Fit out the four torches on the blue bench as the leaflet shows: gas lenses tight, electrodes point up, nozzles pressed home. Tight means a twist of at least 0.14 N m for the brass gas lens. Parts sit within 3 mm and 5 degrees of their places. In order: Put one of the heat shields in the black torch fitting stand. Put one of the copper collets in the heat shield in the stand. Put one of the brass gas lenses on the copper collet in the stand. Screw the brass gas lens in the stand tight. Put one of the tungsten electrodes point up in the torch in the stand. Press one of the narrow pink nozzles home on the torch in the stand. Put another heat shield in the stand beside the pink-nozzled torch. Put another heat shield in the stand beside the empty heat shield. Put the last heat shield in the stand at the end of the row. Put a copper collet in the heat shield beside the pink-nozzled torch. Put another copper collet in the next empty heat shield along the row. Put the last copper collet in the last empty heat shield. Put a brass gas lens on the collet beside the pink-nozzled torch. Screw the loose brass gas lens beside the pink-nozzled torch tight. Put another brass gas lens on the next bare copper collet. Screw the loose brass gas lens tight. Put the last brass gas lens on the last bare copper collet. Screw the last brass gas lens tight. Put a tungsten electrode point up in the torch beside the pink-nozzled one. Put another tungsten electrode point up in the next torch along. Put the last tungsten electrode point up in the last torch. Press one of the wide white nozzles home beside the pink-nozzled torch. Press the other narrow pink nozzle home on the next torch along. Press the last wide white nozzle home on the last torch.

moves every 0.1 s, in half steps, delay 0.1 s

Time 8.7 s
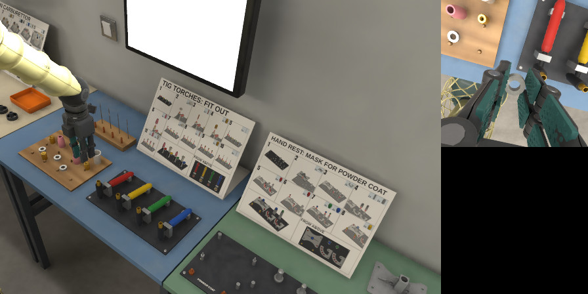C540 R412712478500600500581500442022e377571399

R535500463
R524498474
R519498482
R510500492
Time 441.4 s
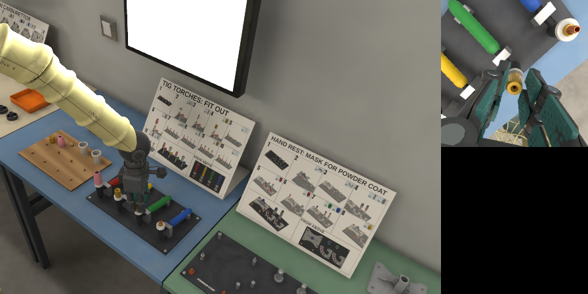C540 R459727443501600501494501400023e389577408

R500498500499440498500
R500498500500440500500
R498500501500440500500
R498500501500440500500
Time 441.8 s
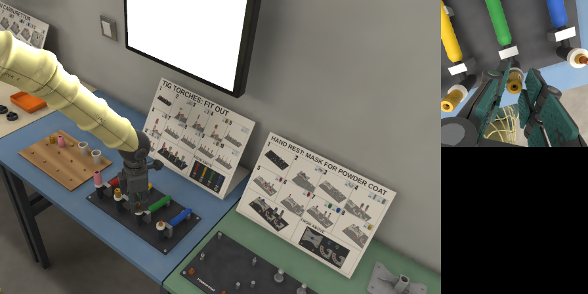C540 R459727443501600501539501408023e395577398

R499500503500440500500
R500500500499440498500
R501500497499440498500
R500498500500440500500
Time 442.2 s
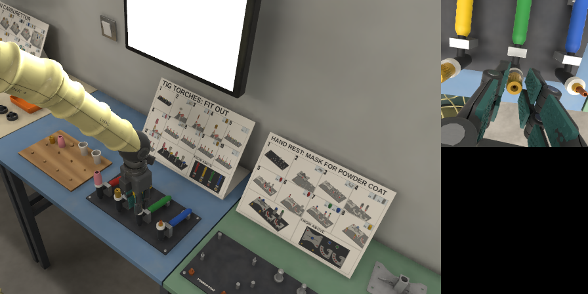C540 R459727443501600501577500436023e402578388

R500498500500440500500
R500500500500440500500
R498500501497442499500
R499500503499440498500
